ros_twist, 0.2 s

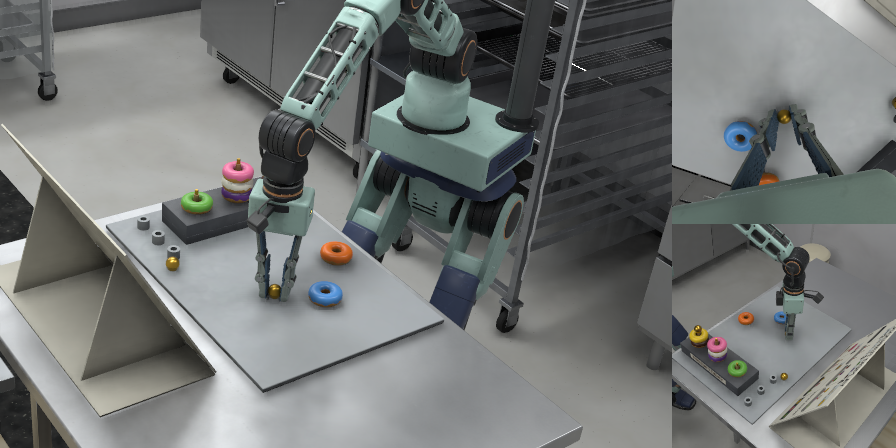R 625 62 33, 0 0 -100, 43 -91 0, 22. Base. Camera 1871 941 1098, -72 -45 -52, -57 81 9

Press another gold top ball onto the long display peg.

twist: {linear: {x: -0.002, y: -0.004, z: 0.014}, angular: {x: 0.00, y: 0.00, z: 0.00}}
gripper: {position: 0.000}
cmd_vel: {linear: {x: 0.000, y: 0.000}, angular: {z: 0.00}}
